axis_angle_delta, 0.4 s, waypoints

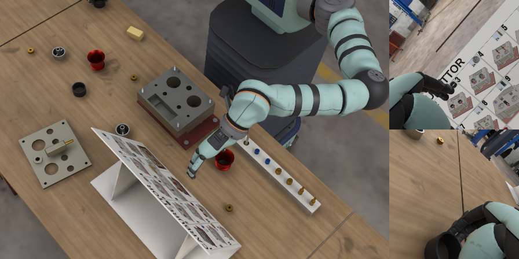R 356 -484 824, 0 -1 -100, 88 -48 0, 35, tips 13 13 104, 18 61 105, 3 61 105. L 615 304 1091, 0 0 -100, -100 4 0, 81, tips 13 10 103, 18 -89 104, 3 -90 105. Base. Camera 1048 630 2143, -38 -33 -86, -73 68 6

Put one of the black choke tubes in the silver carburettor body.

right position: 0.1 0.0 0.0; rotation: 0.14 -0.98 -0.11 0.1; gripper: 2.0; thumb: 0.1 1.4 -0.2; index: 0.0 -0.9 -0.2; middle: 0.1 -0.5 -0.1
left position: 0.0 0.0 0.0
base: 0.0 0.0 0.0
